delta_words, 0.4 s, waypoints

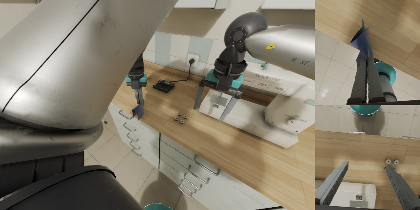R 178 270 264, 0 100 0, -81 0 58, 80. L -87 344 404, 0 100 1, 100 1 -4, 2. Camera 1307, 0 67 74, 100 0 0

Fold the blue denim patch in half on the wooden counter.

R right 0 tipaway 0 L left 15 near 20 tipnear 1 cw 44 tipleft 1 close 2
